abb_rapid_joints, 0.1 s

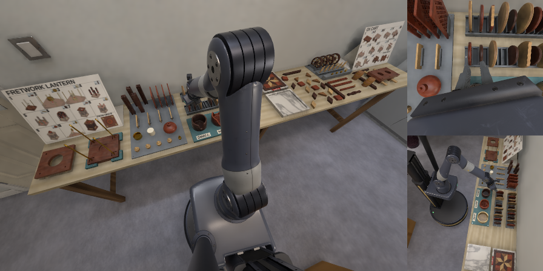R joints -10 33 94 -8 19 -8, 600 85 934, 55 5 -83, 36 -91 19, 24. Torso joints 474. Base. Head -12 57. Camera 9 140 1486, 53 -11 -84, -20 -98 0
MoveAbsJ [-9.9,33.4,94.4,-8.0,18.8,-8.1], vmax, fine, tool0;
g_MoveTo 23.9;
Set_torso [474.3];
Set_base [0.0,0.0,0.0];
Set_head [-11.6,57.3];

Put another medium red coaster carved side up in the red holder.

MoveAbsJ [-10.9,36.3,88.2,-5.5,25.9,-1.9], vmax, fine, tool0;
Set_base [0.2,0.0,0.0];
